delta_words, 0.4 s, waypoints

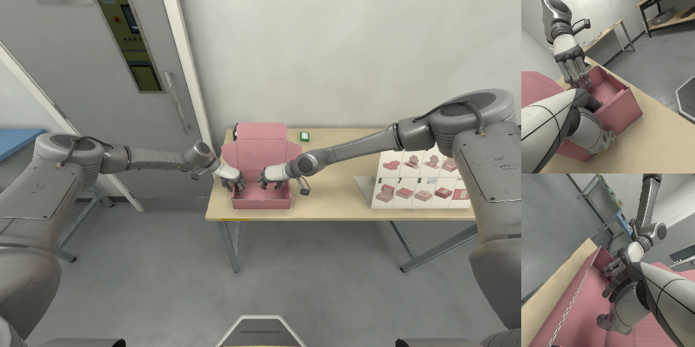R 44 559 476, -3 95 31, -99 -8 13, 31, tips 15 27 135, 25 75 136, 6 74 135, -11 74 131. L -115 609 489, 7 100 -1, -99 7 11, 4, tips 18 -45 132, 24 -65 134, 7 -64 134, -11 -63 130. Base. Head 0 45. Camera 636, 0 71 70, 100 0 0

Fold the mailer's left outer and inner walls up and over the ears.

R left 10 up 44 near 22 tipnear 3 cw 13 tipleft 5 open 4t500498500i500501500m500503500r500503500 L down 1 near 1 ccw 1 tipleft 1 close 4t498476489i499512496m500509496r500503499 B500500500
